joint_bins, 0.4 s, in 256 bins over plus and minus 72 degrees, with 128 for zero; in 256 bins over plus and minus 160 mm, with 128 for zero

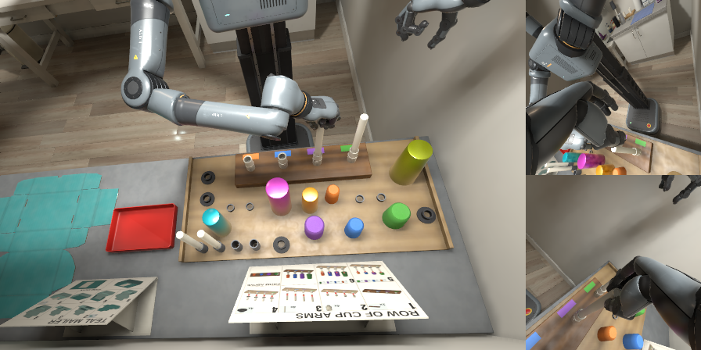R joints 54 29 -63 94 -96 59 143, 384 136 280, -2 3 -100, -18 98 4, 12, tips 17 31 123, 25 59 125, 6 60 124, -14 43 56. L joints 71 116 -78 110 -45 103 49, 324 360 471, 2 0 -100, 77 64 1, 42, tips 17 -17 124, 26 -76 125, 6 -76 125, -13 -41 67. Torso joints 820. Base. Camera 848 23 948, -44 -9 -89, 9 99 -14

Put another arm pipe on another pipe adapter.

128 128 128 128 128 128 128 38 125 108 135 129 139 132 128 138 132 128 128 128 128 128 128 128 128 128 128 113 128 128 128 128 128 128 128 128 128 128 128 128 128 128 128 128
